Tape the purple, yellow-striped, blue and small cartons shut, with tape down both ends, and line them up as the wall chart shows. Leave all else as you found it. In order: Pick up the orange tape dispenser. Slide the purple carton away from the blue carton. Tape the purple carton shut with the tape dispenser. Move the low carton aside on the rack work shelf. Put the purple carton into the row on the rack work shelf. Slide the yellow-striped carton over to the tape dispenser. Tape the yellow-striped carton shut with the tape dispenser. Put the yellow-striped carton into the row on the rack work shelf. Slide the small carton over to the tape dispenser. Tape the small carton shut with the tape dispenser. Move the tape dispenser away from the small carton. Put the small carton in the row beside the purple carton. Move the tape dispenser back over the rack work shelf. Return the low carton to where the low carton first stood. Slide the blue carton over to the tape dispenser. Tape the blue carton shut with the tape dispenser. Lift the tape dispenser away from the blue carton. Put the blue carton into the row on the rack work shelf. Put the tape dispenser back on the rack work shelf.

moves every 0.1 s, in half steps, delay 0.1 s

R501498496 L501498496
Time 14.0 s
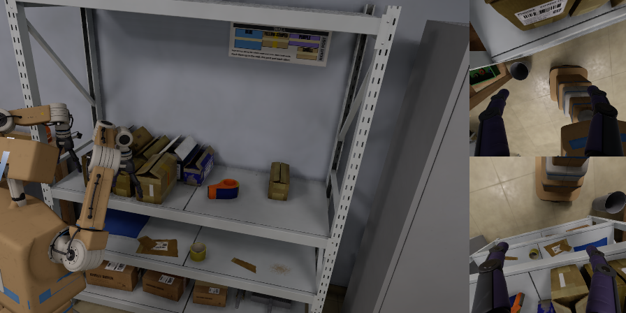C525 R403690549500600500412500547126t500426646i500574647e405630493 L323691595499600500588500453126t500575646i500426647e285627555

L501500496
L500508498498496500500
L500522500496490497500
L504538503493484495500
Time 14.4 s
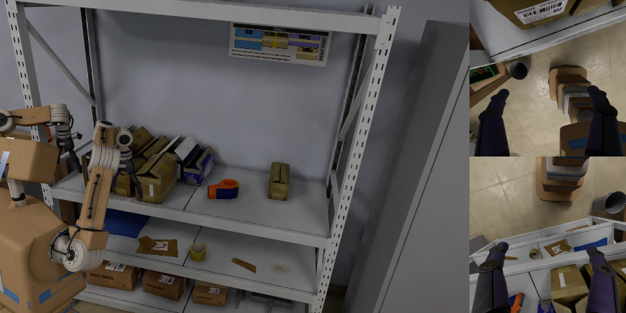C525 R403690549500600500412500547126t500426646i500574647e404630493 L324693595500600498589500454126t500575646i500426647e284628556

L506554503489478492500e474530541
L510566499486470488500e463538545
L515572494484462486500e454550552
L519574491480456481500e446562555
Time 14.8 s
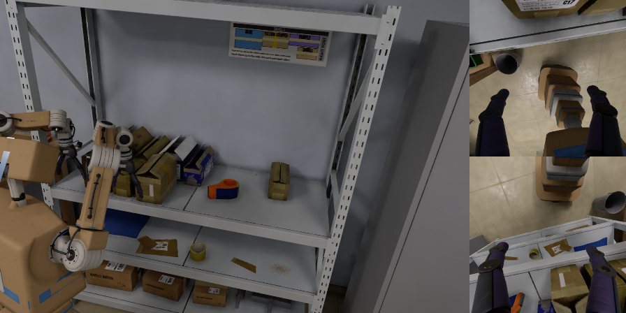C525 R403690549500600500412500547126t500426646i500574647e404630493 L325706596507599490596491472126t500575646i500426647e278634564

L526574485477446477500e436570554
L531568478473440474500e429578547
L534556474470434472500e426584538
L534542472464428471500e422586528
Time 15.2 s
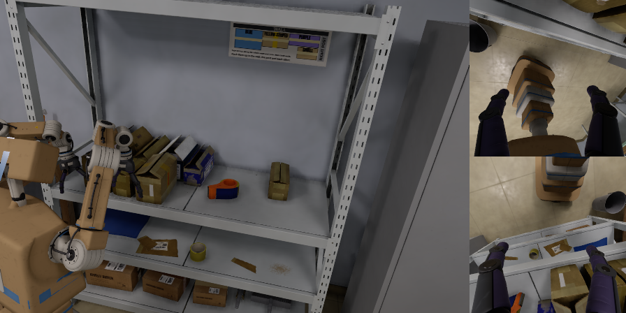C525 R403690549500600500412500547126t500426646i500574647e404630493 L333723592532592479594472521126t500575646i500426647e261652576

L532526474460426470500
L527510479458426470500
L520496485455428472500
L514486490455434474500
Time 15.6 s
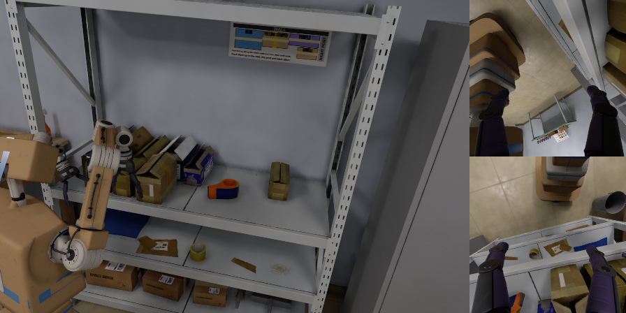C525 R403690549500600500412500547126t500426646i500574647e405630493 L339726588562576479561471574126t500575646i500426647e245668577

L507482495457440476500
L502480498463450479500
L498480498468460482500
L496482497476472487500
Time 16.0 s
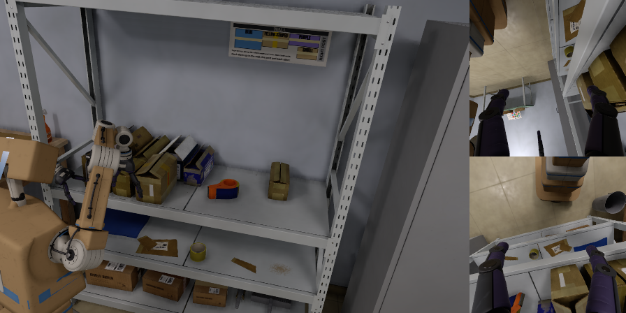C525 R403690549500600500412500547126t500426646i500574647e405630493 L340723588578561486528487595126t500575646i500426647e236676574

L498488500485482492500
L500492500
hold
hold
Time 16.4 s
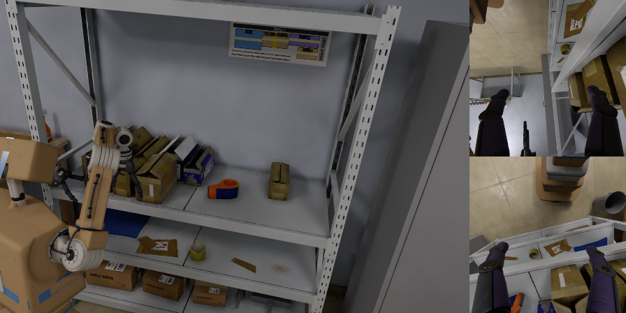C525 R403690549500600500412500547126t500426646i500574647e405630493 L340721588582556490516495599126t500575646i500426647e231679571

hold
hold
L501496496
L501494494
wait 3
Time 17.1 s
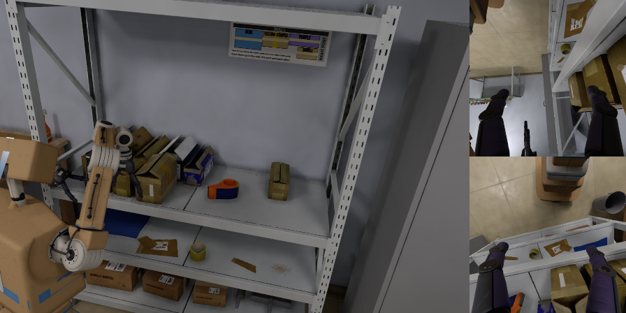C525 R403690549500600500412500547126t500426646i500574647e404630493 L340720588582556490516494598126t500575646i500426647e231679571

Lt500503499i500497499
Lt500511494i500489495
Lt500520487i500479488
Lt500523482i500476484
Lt500518485i500481486
Lt500509492
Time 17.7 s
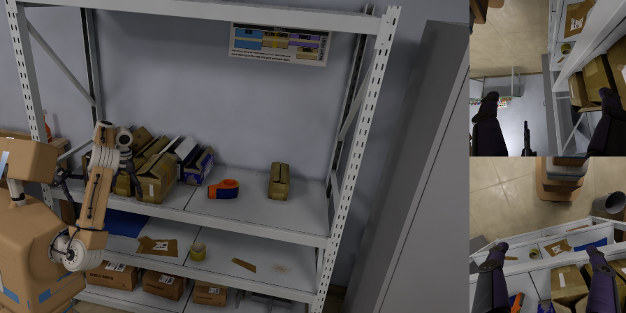C525 R403690549500600500412500547126t500426646i500574647e404630493 L340720588582556490516494598126t500593634i500408637e231679571

Lt500502497
hold
hold
R501496496 L501494496
R501488494e498492502 L501486496e502504502
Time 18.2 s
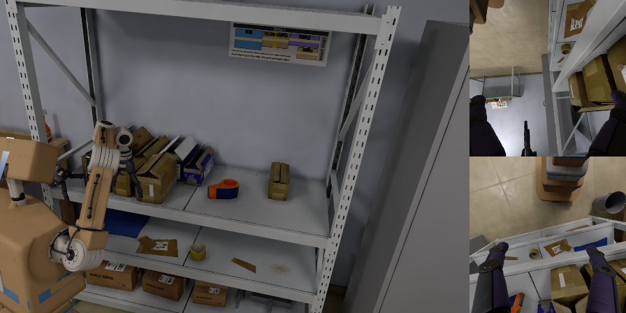C525 R403690549500600500412500547126t500426646i500574647e404630493 L340721588582556490516494598126t500600627i500398629e231679571

R501476494e500480502 L501474496e503498505
R501466496e497470504 L500464498e504484503
R501460496e493466505 L501458496e504474503
R501450496e486460502 L503448496e504468503
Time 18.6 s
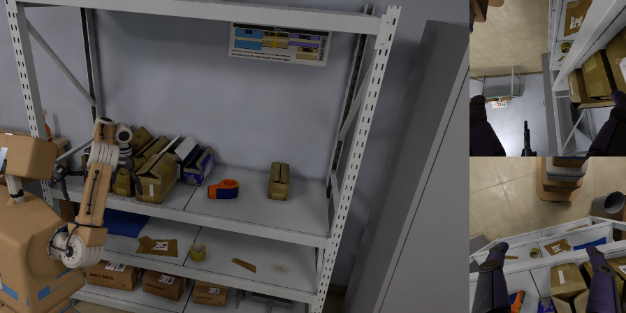C525 R403685549500600500412500547126t500426646i500574647e404625493 L340716588582556490516494598126t500600627i500398629e231678571

R501442496e476458501 L502440498e506464503
R501448496e484460502 L500446498e504464503
R501454496e491462505 L501452496e504466501
R501454496e495460503 L503452496e504464501
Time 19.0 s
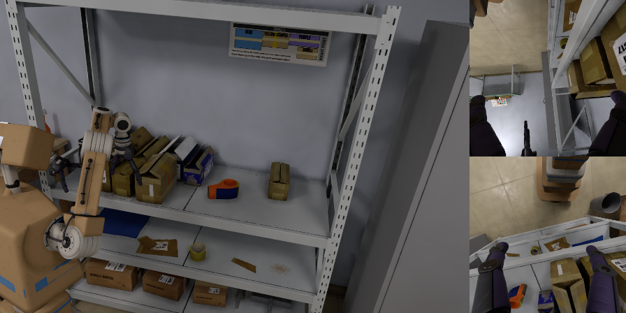C525 R403674549500600500412500547126t500426646i500574647e401616492 L340705588582556490516494598126t500600627i500398629e232670571

R501456494e495460503 L503454496e504462501
R501456494e495462503 L501454496e502462500
R501454496e494462503 L500452498e502464500
R501454496e494462503 L500454498e504464501
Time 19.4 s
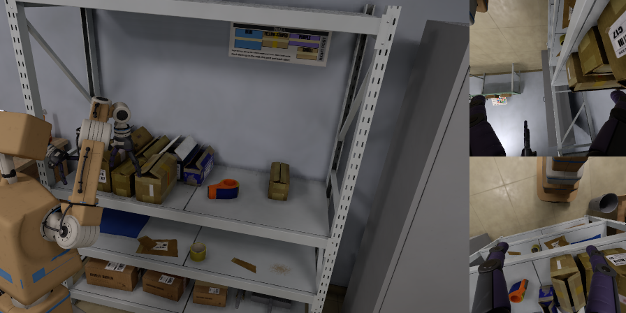C525 R403665548500600500412500547126t500426646i500574647e400606492 L340695588582556490516494598126t500600627i500398629e232662571

R501456496e495462503 L501454496e504464501
R501456496e495462503 L501452496e504464501
R503458496e499462504 L501456496e504464501
R503456494e497462504 L502454498e504464503
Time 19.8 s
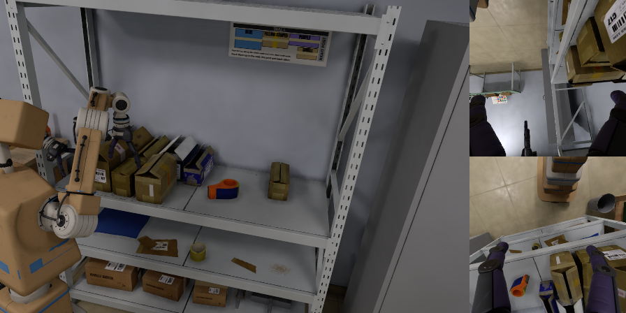C525 R403655549500600500412500547126t500426646i500574647e399597492 L340686588582556490516494598126t500600627i500398629e233654571

R501456494e497462504 L502454498e504464503
R501456496e495460503 L501454496e504464503
R501456496e497460504 L501456496e504466501
R501454494e495460503 L501454496e504464503
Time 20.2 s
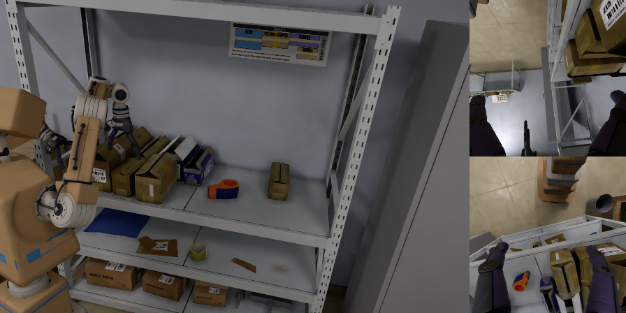C525 R403646549500600500412500547126t500426646i500574647e399588492 L340676588582556490516494599126t500600627i500398629e233646572

R501456496e497460504 L501454496e504464503
R501460496e501462504 L501458496e504468503
R501466494e508462503 L503464496e504470503
R501474494e510468503 L502470498e504478501
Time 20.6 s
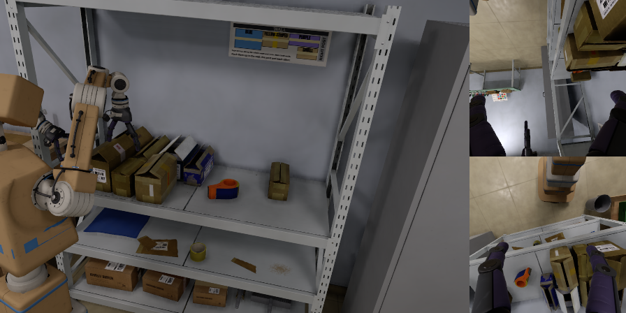C525 R403637549500600500412500547126t500426646i500574647e399579492 L340668588582556489516494598126t500600627i500398629e234638572

R501484496e505482505 L501480496e504492503
Re499496504 L501492496
hold
R501496494
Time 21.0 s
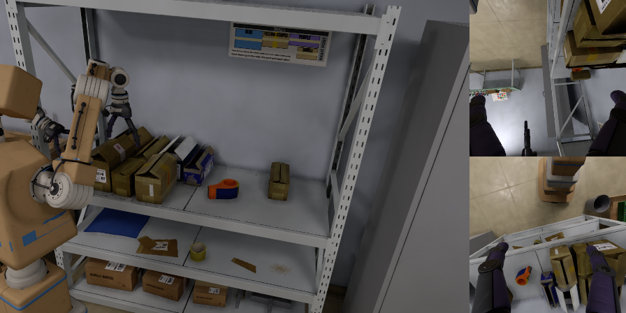C525 R403633549500600500412500547126t500426646i500574647e401574492 L340664588582556490516495599126t500600627i500398629e234636572

hold
hold
B501499501
B505494508
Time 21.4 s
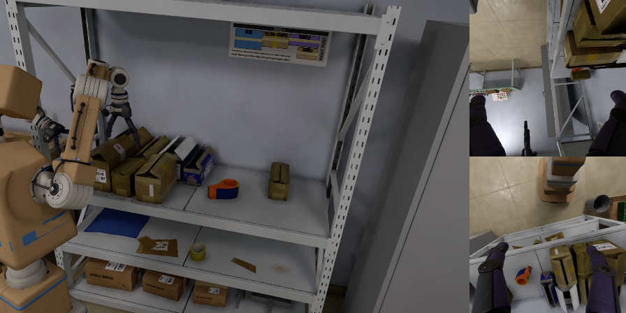C525 R403633549500600500412500547126t500426646i500574647e401574491 L340664588582556490516494598126t500600627i500398629e234636572

B511486518
B518476530
B525468541
B531462549
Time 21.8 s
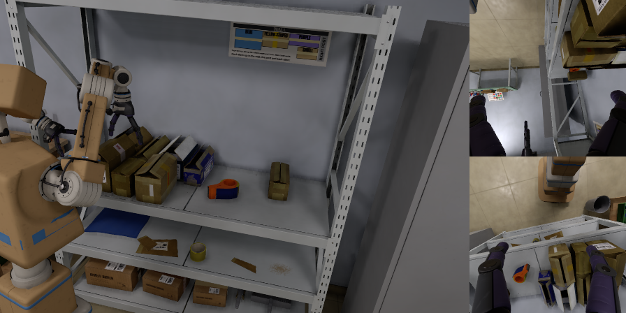C525 R405633553500600500409500542126t500426646i500574647e408574496 L341664589583556494511494599126t500600627i500398629e237636568

B536456557
B540453562
B543449567
B543449567
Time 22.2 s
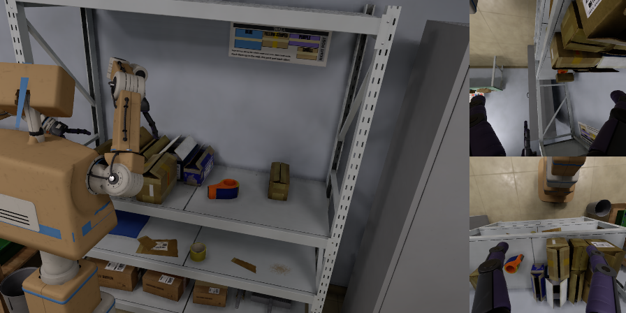C525 R415633569500600500404500527126t500426646i500574647e425574513 L345664594582556507495494600126t500600627i500398629e245636556

B542450565
B540452562
B536457556
B532461550
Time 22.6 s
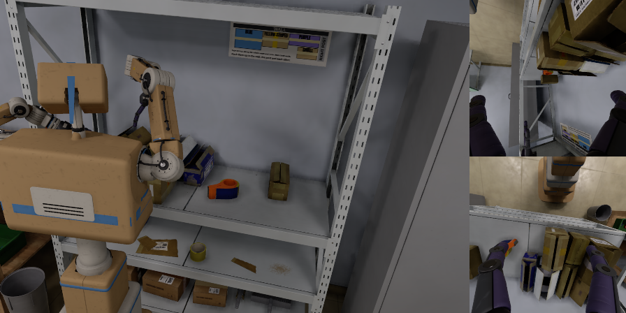C525 R422633590500600500400500508126t500426646i500574647e443574537 L349664601579556523476494597126t500600627i500398629e258636544

B526467542
B519476530
B512485519
hold
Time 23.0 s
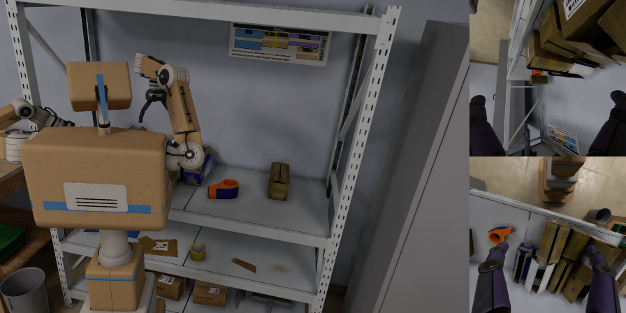C525 R425633604500600500400500495126t500426646i500574647e452573554 L351664606576556533464494593126t500600627i500398629e267635537

hold
hold
hold
hold
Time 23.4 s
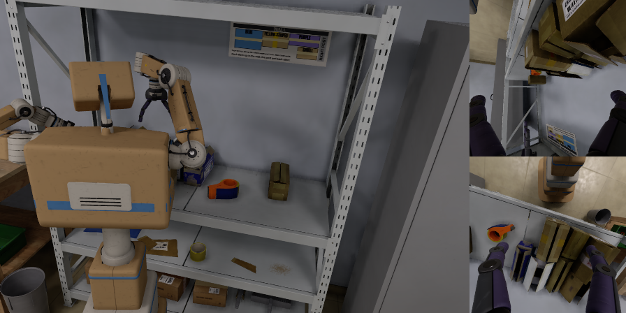C525 R424633605500600500400500494126t500426646i500574647e453573556 L350664606575556534462494592126t500600627i500398629e268635537

hold
hold
hold
hold
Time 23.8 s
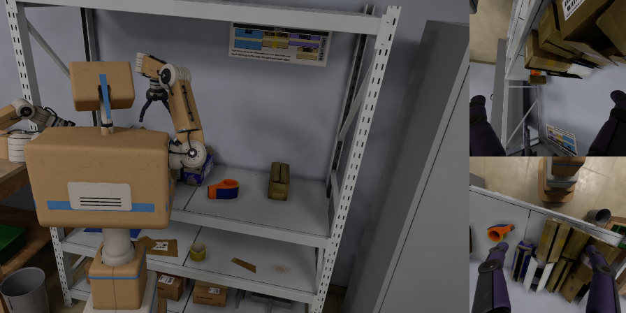C525 R424633606500600500400500494126t500426646i500574647e453574556 L350664606575556534463494593126t500600627i500398629e268636537

hold
R545514494503476496500t500506500i500493500e554484501
R584534493505450493500t500512500i500488500e603474500
R597554501503440492500t500511500i500489500
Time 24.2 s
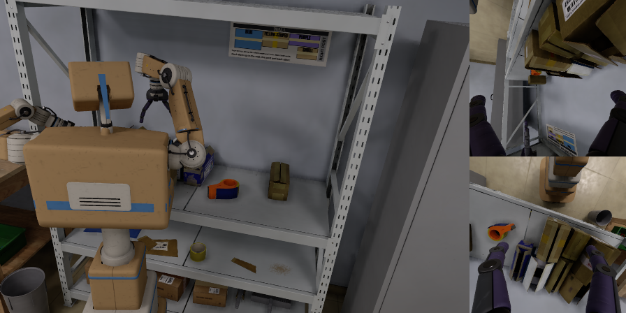C525 R427634605501600500401502487126t500427646i500572647e458572556 L350664606575556534463495593126t500600627i500398629e268636537

R593572515497440492500t500509499i500490499
R586580524493442489500t500507500i500489500e547528539
R587584526494440487500t500506500i500489500e545536542
R588582524496440487500t500506500i500488500e547540541
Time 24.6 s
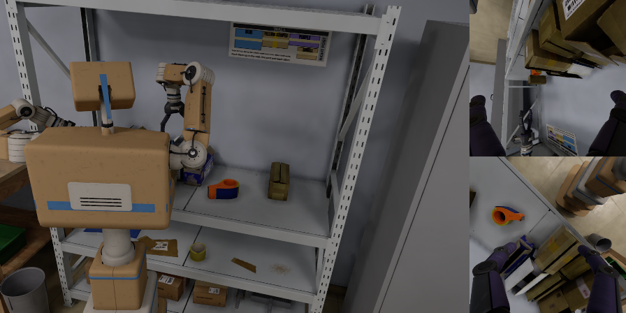C525 R447649608507600501416506446100t500441646i500557647e475573560 L350664606575556534462494593126t500600627i500398629e268635537

R592584523496440487500t500506500i500489500e549548543
R592582523495442489500t500507500i500489500e545548538
R591582525495442489500t500508500i500495500e543552536
R590582524496442487500t500508500i500495500e546560535
